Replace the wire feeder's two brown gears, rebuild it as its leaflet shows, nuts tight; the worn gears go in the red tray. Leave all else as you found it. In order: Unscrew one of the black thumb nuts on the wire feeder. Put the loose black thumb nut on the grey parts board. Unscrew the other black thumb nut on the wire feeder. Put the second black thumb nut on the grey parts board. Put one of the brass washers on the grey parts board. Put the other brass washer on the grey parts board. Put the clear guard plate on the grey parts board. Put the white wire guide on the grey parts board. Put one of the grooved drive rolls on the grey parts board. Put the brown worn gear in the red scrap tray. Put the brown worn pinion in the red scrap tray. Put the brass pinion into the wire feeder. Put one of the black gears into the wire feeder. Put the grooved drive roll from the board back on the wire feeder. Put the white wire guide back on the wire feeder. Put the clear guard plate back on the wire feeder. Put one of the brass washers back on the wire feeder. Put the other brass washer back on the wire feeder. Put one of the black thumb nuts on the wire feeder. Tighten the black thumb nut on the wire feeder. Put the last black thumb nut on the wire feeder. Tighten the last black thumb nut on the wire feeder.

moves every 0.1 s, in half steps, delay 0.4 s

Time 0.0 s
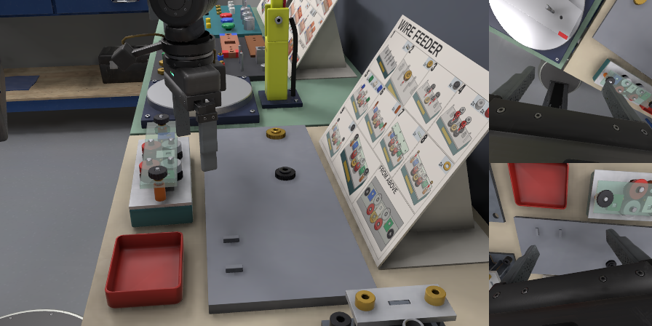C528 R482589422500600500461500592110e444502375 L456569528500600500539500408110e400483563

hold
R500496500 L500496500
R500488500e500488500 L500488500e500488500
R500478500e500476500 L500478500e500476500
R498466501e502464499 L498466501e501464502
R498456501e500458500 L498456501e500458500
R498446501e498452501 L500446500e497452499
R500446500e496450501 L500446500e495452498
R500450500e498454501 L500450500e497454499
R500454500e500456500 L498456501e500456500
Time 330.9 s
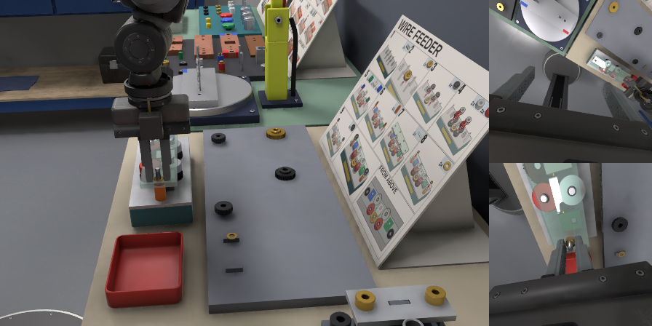C528 R465608436500600500599500512015e471510382 L456519528500600500539500408110e401432564

hold
R500498500
R500494500
R500490500
R498486501
R498484501
R500484500
R500484500
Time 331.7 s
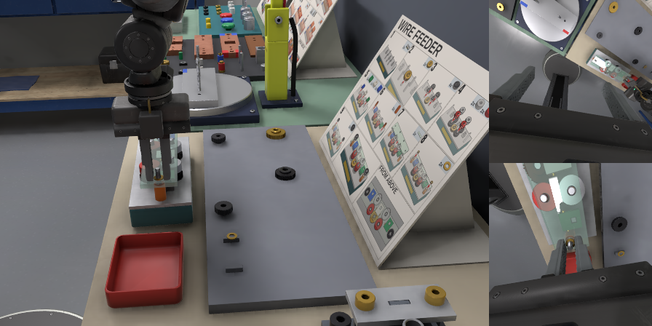C528 R465607436500600500599500512014e471509382 L456519528500600500539500408110e401432564

R500484500
R500484500
R500486500
R500490500
R500492500
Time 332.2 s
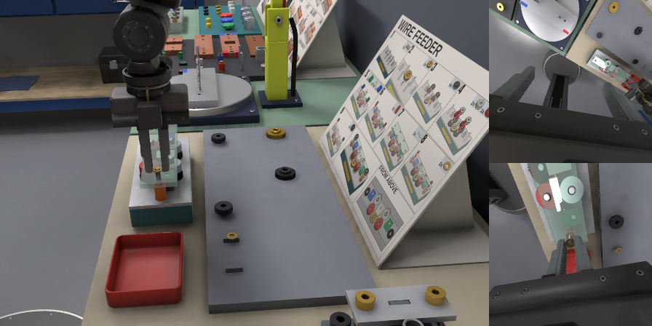C528 R465603436500600500599500512014e471507382 L456519528500600500539500408110e401432564

hold
hold
hold
hold
hold
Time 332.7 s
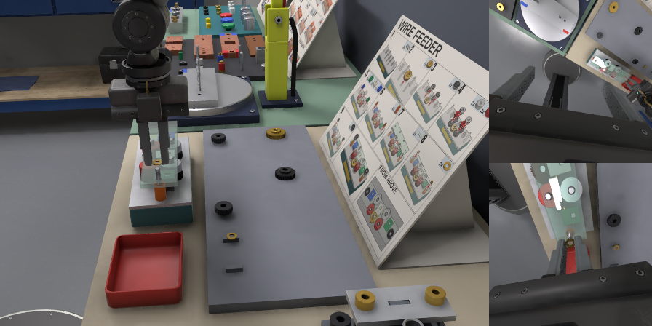C528 R465600436500600500599500512014e471505381 L456519528500600500539500408110e401432564

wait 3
R506500492
R517502481
R532502465
R545502452
R551510441
R554518438
R553524439
R551526441
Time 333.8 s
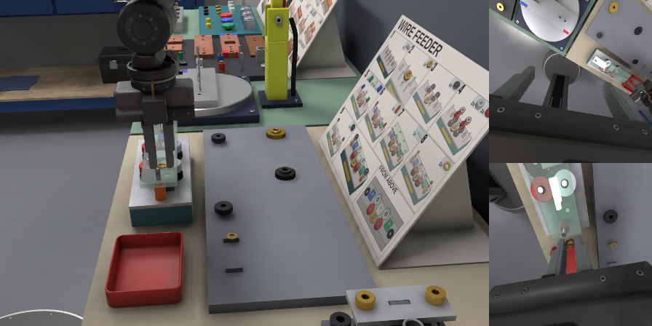C528 R469600431500600500599500512014e466505375 L456519528500600500539500408110e401432564

R549528442e483502481
R549528442
R551528440
R549530440
R539542450
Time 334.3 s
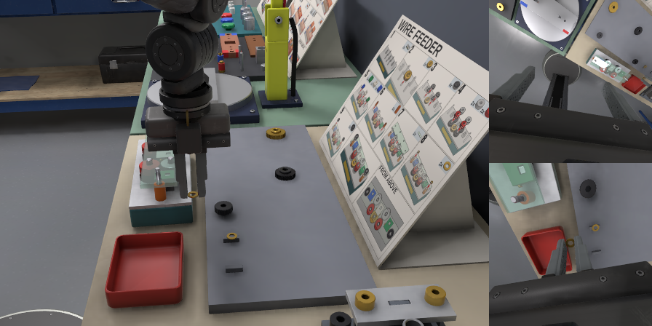C528 R483606415500600500599500512014e459507367 L456519528500600500539500408110e401432564

R527552463
R512548481
R504532494
R498516501
hold
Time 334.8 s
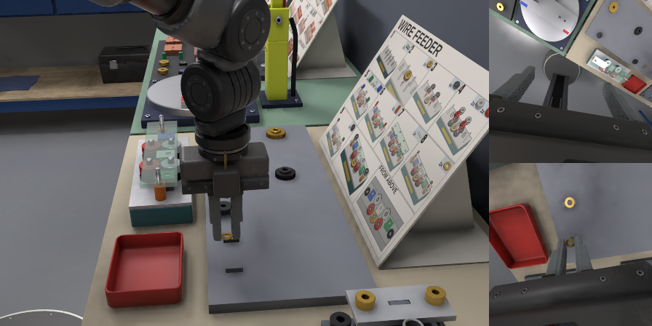C528 R494615401500600500599500512014e459510367 L456519528500600500539500408110e401432564

R498500501
hold
hold
hold
hold
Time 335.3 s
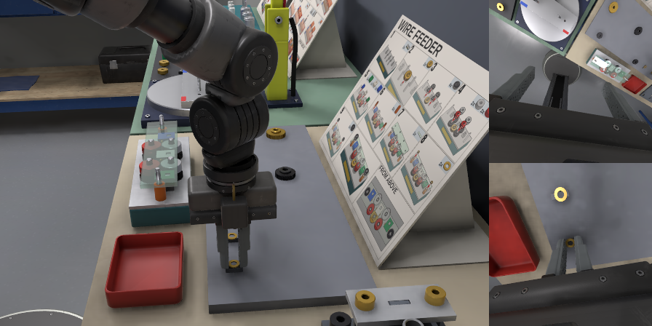C528 R495621399500600500599500512014e460512368 L456519528500600500539500408110e401432564

hold
R500502500
hold
R498502501
R498502501
R500504500
hold
R500502500
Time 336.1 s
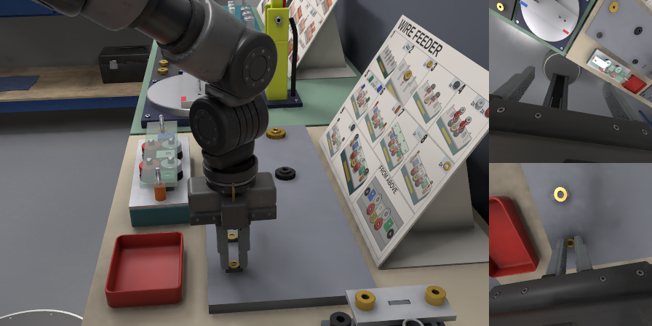C528 R495622399500600500599500512014e460513368 L456519528500600500539500408110e401432564

R500500500
hold
hold
hold
hold
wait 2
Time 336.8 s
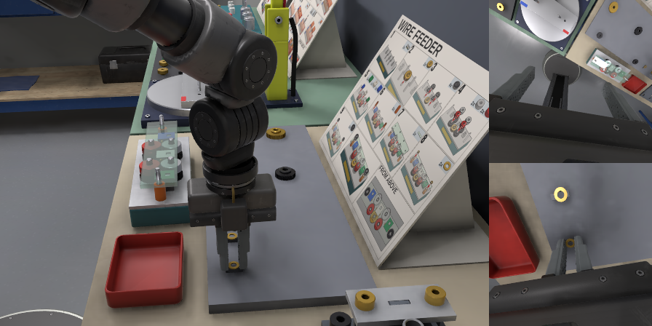C528 R495622399500600500599500512014e460513368 L456519528500600500539500408110e401432564

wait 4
R500500500500500500504
hold
R498500501500500500512
hold
hold
R500498500
hold
hold
hold
R500490500e493502492 Le494508496
R499476503500500500504
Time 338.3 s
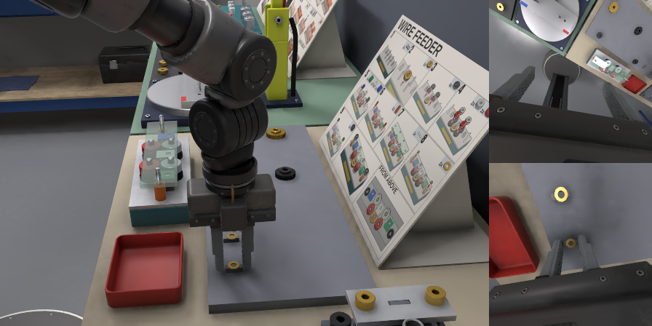C528 R495622399500600500599500512026e460513368 L456519528500600500539500408110e401432564

R493464517
R489456534500500500509
R482456551
R477456561500500500506
R477460568
R475466568500500500506
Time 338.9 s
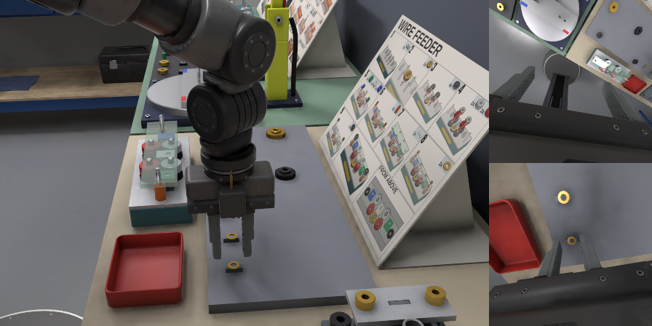C528 R494616402500600500599500512035e459511366 L456519528500600500539500408110e401433563

R471474568
R467480569500500500506
R464482572e534490541
R463484570501500502506
R465482570
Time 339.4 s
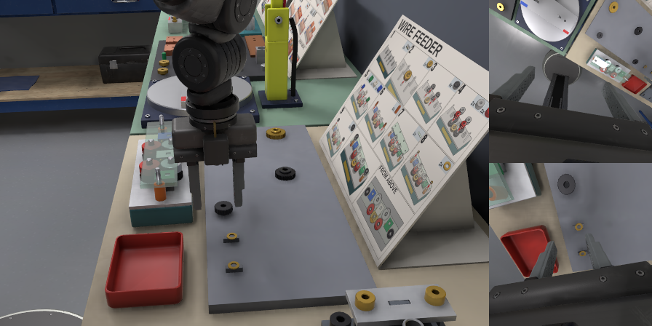C528 R488606419501600500599499512047e463509371 L456519528500600500539500408110e401433563

R468482571500498500506
R468482571
R466484572500500500504
R463486568
R458490568e534492571
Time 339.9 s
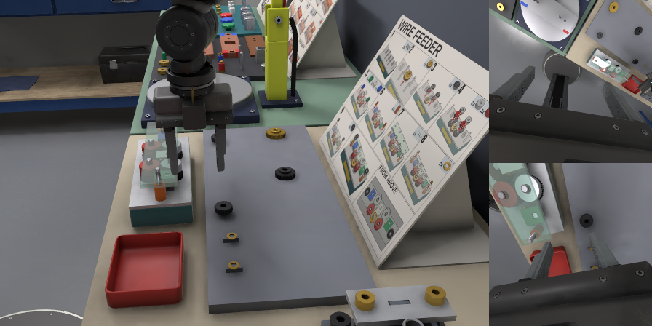C528 R479602437501600500599499512065e471507382 L456519528500600500539500408110e400433563

R452500562e530484578 Le501498504
R448508557
R451516547
R457522539e516516562
R474526522
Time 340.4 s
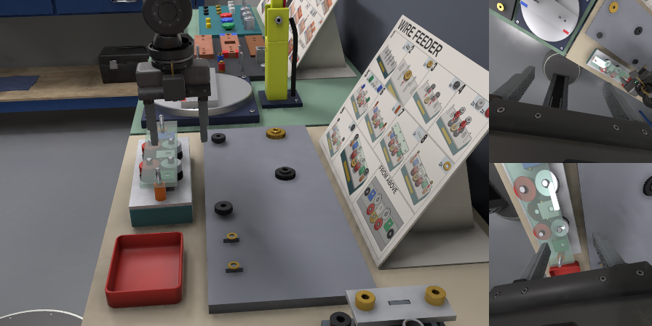C528 R469599454501600500599499512069e480505401 L456519528500600500539500408110e401433563

R490524508
R500516500
hold
hold
hold
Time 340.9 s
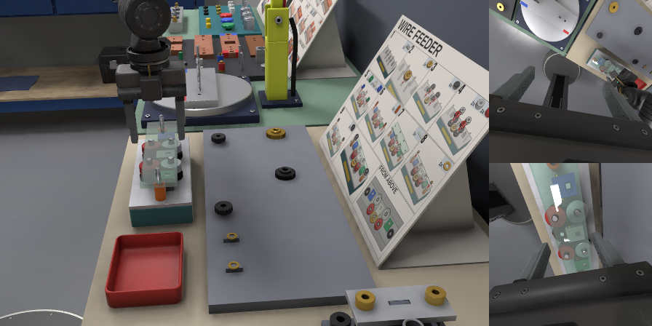C528 R461604462501600500599499512069e484509413 L456519528500600500539500408110e401433564

hold
hold
hold
hold
hold
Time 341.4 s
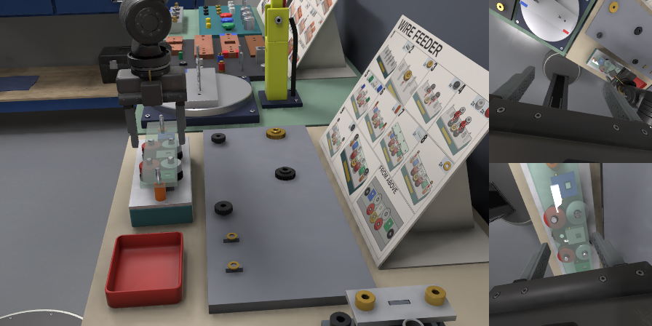C528 R461605462501600500599499512069e484509413 L456519528500600500539500408110e401433564

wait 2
R500502500
R500506500501500502503
R501514502
R501518502498500501497
R501516502498500501497
R500510500
R500504500500500500497
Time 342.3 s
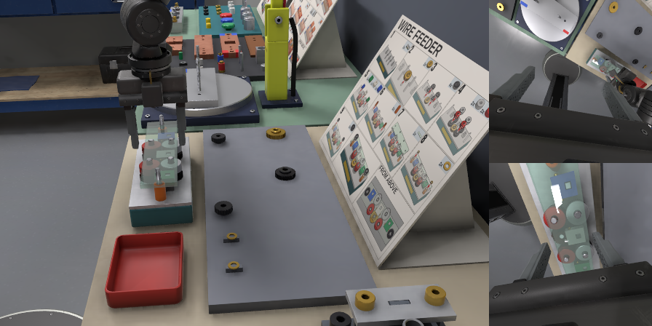C528 R461606462500600500599500512072e484510413 L456519528500600500539500408110e401433564

hold
hold
hold
hold
hold
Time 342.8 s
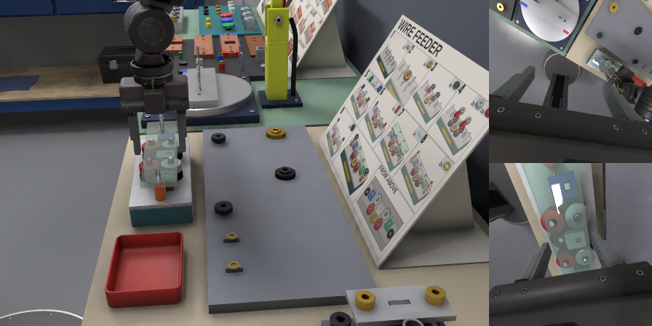C528 R461609463500600500599500512066e484512414 L456519528500600500539500408110e401433564

R500500500
hold
hold
R500500500500500500495
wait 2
R500500500500500500495
hold
R500500500500500500495
hold
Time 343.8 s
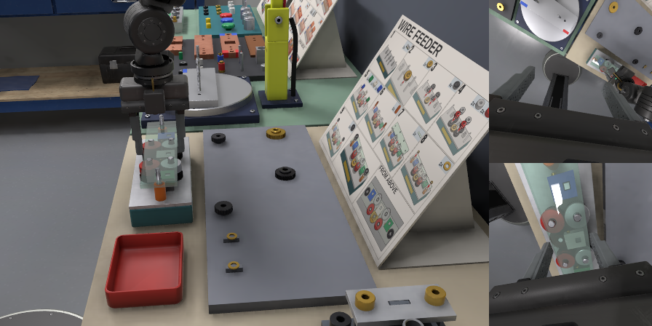C528 R461609462500600500599500512061e484512414 L456519528500600500539500408110e401433564

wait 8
R500498500
hold
R500496500
R498492501
R498490501
R498490501
R500490500
R500490500
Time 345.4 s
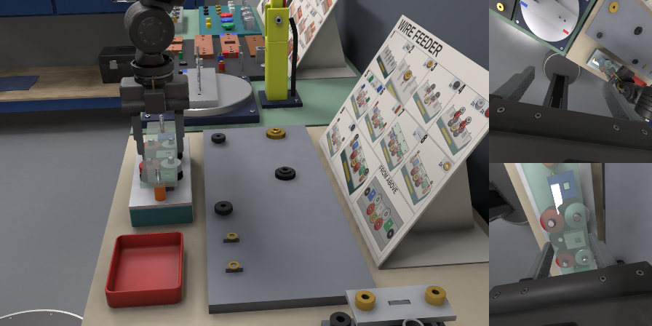C528 R461609462500600500599500512057e484512413 L456519528500600500539500408110e401433564

R500490500
R498490501
R498490501
R500490500
R500490500
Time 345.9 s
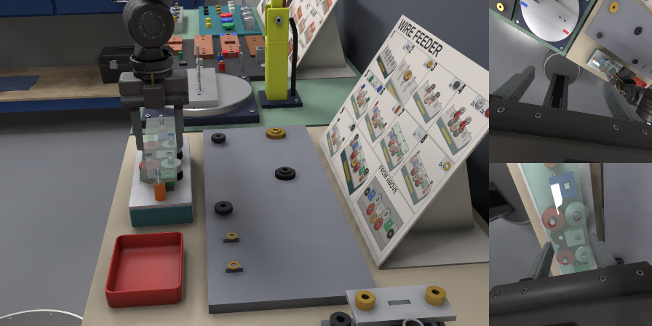C528 R461606462500600500599500512057e484510413 L456519528500600500539500408110e401433564

R500490500
R500490500
R500490500
R498490501
R498490501
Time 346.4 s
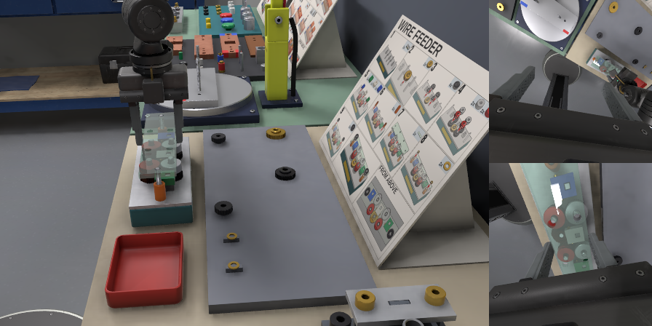C528 R461604462500600500599500512057e484508413 L456519528500600500539500408110e401433564

R500490500
R500492500
R500494500
R500494500
hold
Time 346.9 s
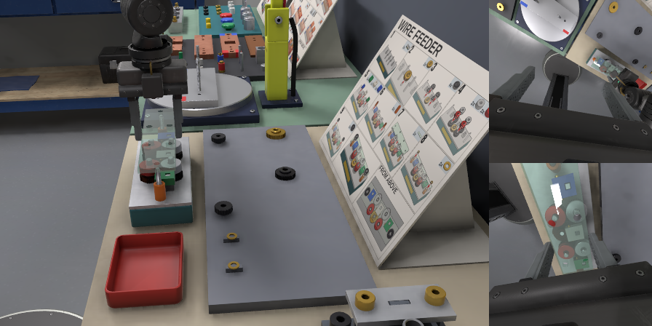C528 R461602462500600500599500512057e484507413 L456519528500600500539500408110e401433564

hold
hold
hold
hold
hold
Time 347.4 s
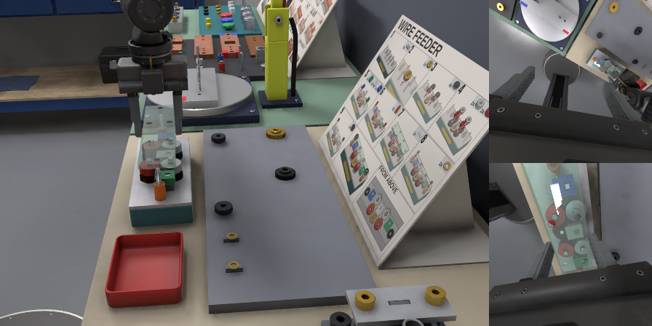C528 R461600462500600500599500512057e484506413 L456519528500600500539500408110e401433564

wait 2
R508498497
R518496491
R536494483
R551494476
R560494472
R561496470
R560500466e487490462
R559506462
R556508461
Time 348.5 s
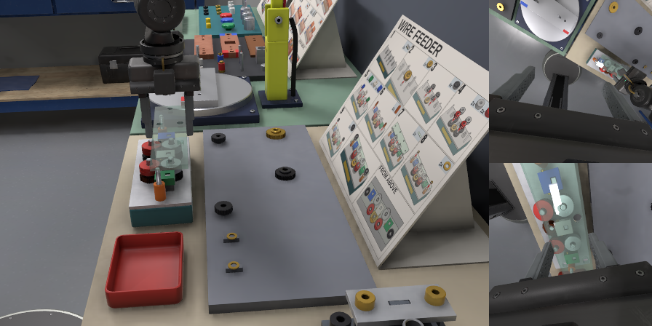C528 R470600458500600500599500512057e482504404 L456519528500600500539500408110e401433564

R556508461
R557510458
R557510458
R558508460
R557508463
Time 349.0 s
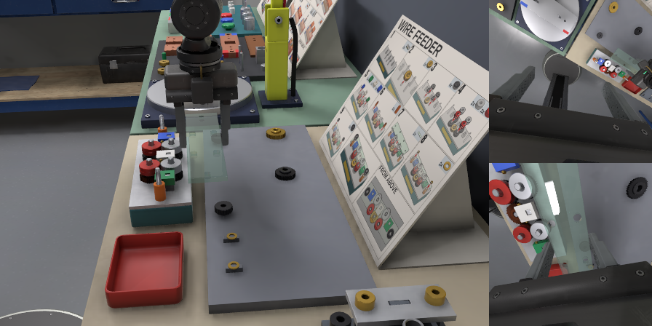C528 R485601449500600500599501512057e478504395 L456519528500600500539500408110e400434563

R557510463
R554514462
R547526460e500506500
R543536459
R539542461
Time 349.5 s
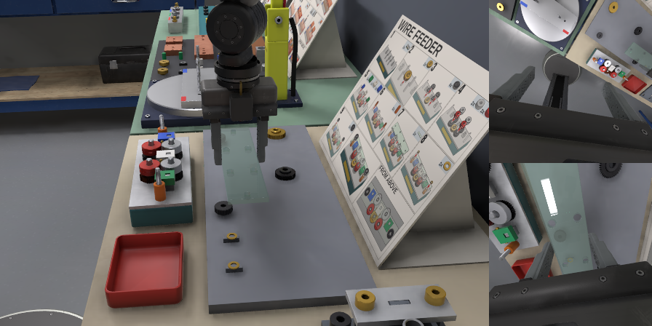C528 R500603439499600500599501512057e476505391 L456519528500600500539500408110e400434563

R536544464
R524548477
R511552488
R501544497
R500528500
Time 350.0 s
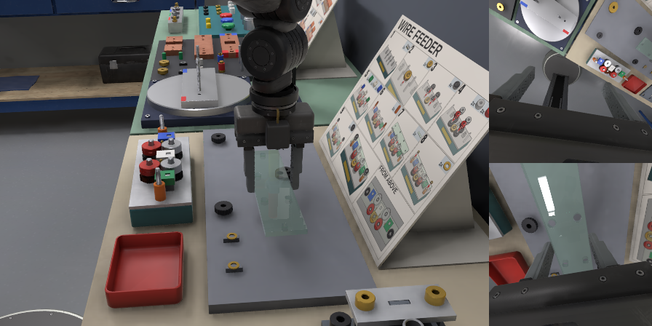C528 R511612428499600500599501512057e477509392 L456519528500600500539500408110e401433564

R500512500
hold
hold
hold
hold
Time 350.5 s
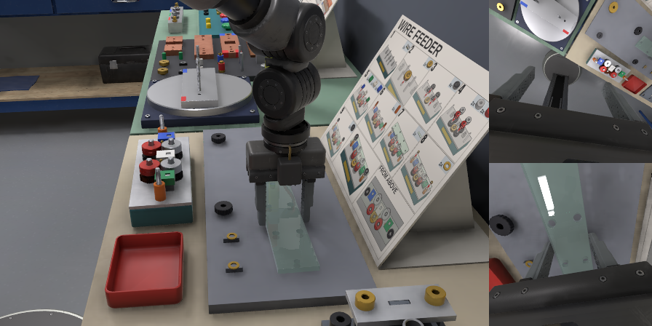C528 R514622426500600500599500512057e477515394 L456519528500600500539500408110e401433564

R498500501
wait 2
R500500500
R500502500
R498504501
hold
R500502500
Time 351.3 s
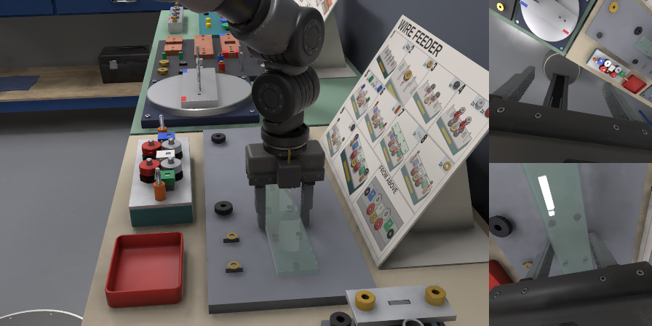C528 R514623426500600500599500512057e477515394 L456519528500600500539500408110e401433564

R500498500
hold
hold
hold
hold
hold
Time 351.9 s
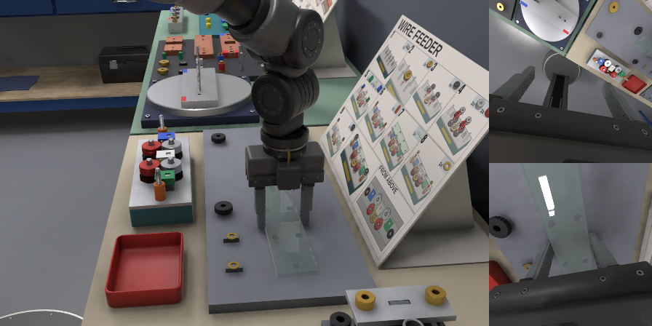C528 R513623426500600500599500512057e477516395 L456519528500600500539500408110e401433564

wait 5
R500500500500500500514
R500500500500500500510
hold
hold
hold
hold
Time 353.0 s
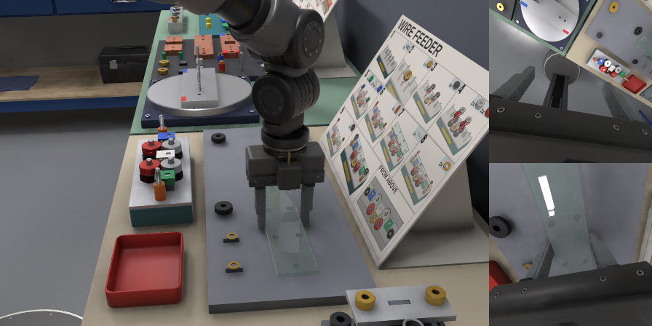C528 R514623426500600500599500512066e477516395 L456519528500600500539500408110e401433564

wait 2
R500488500
R496478501500500500503
R486464509
R473458520500500500495
R462452531500500500495
R454456538
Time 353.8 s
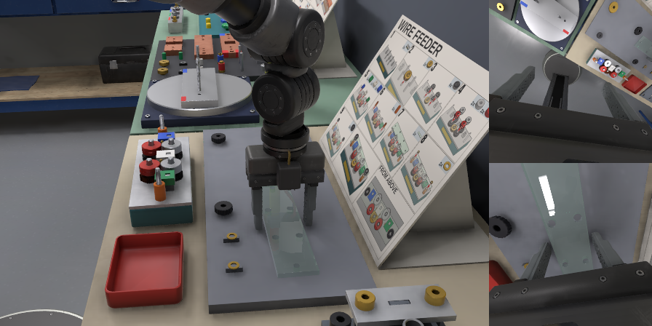C528 R514622426500600500599500512067e477514394 L456519528500600500539500408110e401433564

R450458539500500500495
R448460540
R445468541501500502495
R443480544501500502495
R440488545501500502495
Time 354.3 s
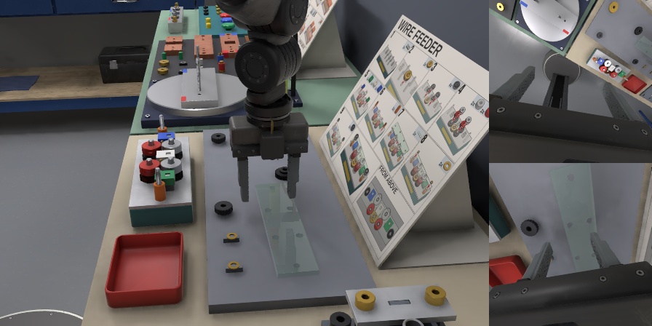C528 R505611433500600500599500512065e476509390 L456519528500600500539500408110e401433564

R440490545500500500495
R438490546500500500495e515494529
R438490546501500502495
R438490546501500502494
R438490546
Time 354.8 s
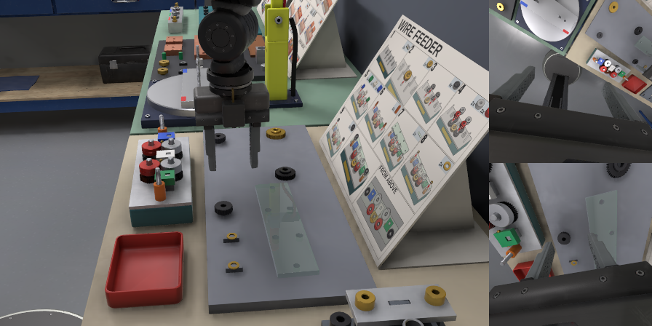C528 R491605443500600500599500512053e477507393 L456519528500600500539500408110e401433564

R437490544500500500497
R439494543
R441508538
R448522531
R466526518
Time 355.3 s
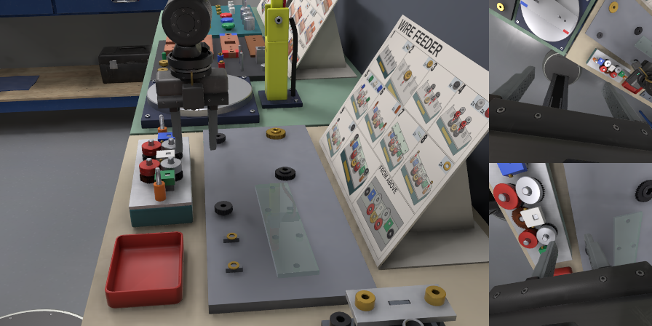C528 R475603455500600500599500512041e481506402 L456519528500600500539500408110e401433563

R487524507
R499514498
R499506498
hold
hold
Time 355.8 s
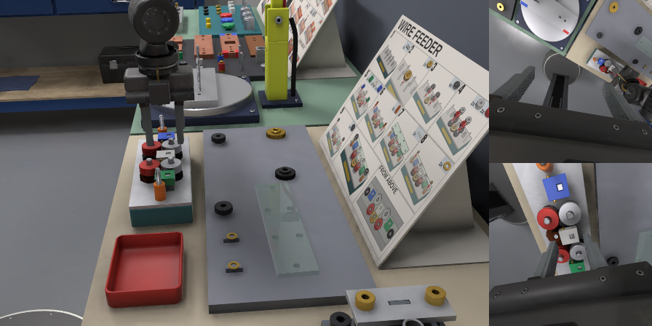C528 R463606463500600500599500512041e483511412 L456519528500600500539500408110e401433563

hold
R500500500
hold
hold
hold
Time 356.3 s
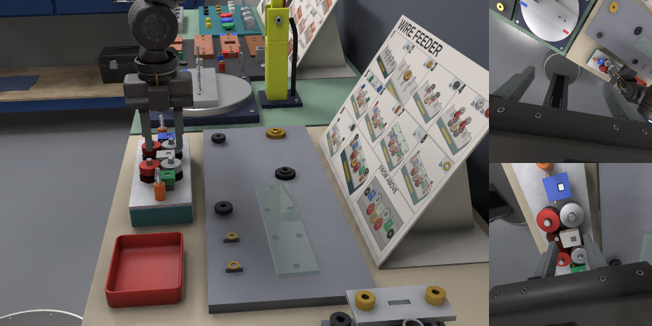C528 R463607463500600500599500512041e483512412 L456519528500600500539500408110e401433563

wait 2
R500502500
R500506500500502500503
R500512500
R500516500
R500518500500500500495
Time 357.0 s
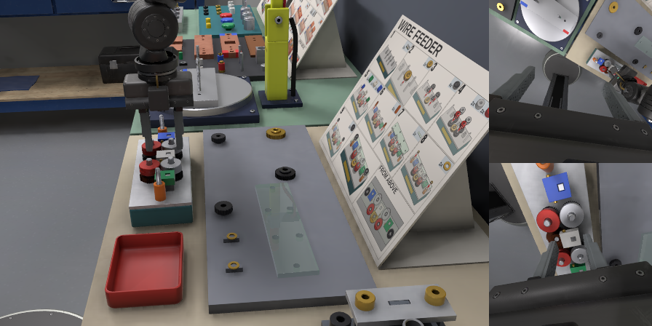C528 R463607463500600500599500512041e483512412 L456519528500600500539500408110e401433563

R498516501
R498512501
R500508500
R500504500
hold
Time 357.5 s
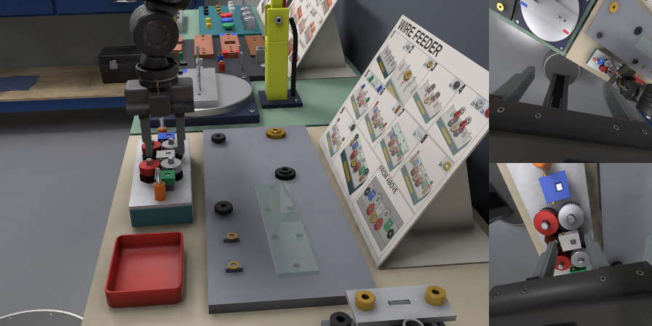C528 R463611462500600500599500511040e483515412 L456519528500600500539500408110e401433563

hold
R500500500500498500496
hold
hold
R498500501500500500496
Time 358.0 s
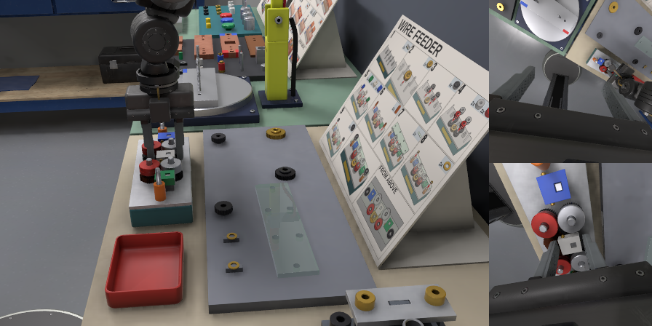C528 R463613463500600500599500511039e483516412 L456519528500600500539500408110e401433563

hold
R500500500500500500496
R500500500
hold
hold
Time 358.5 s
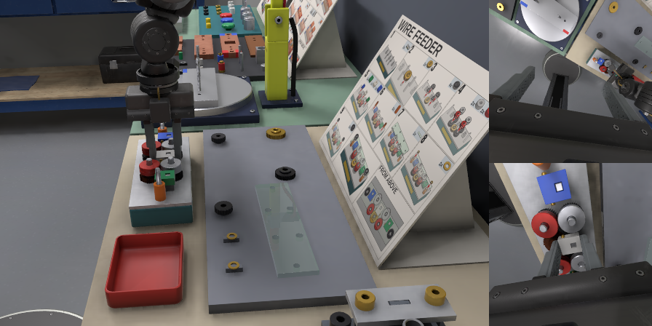C528 R463613463500600500599500512032e483516412 L456519528500600500539500408110e401433563

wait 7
R500498500
R500494500
R500492500
R500490500
R500488500e501484504
R500486500
R500488500
R498488501
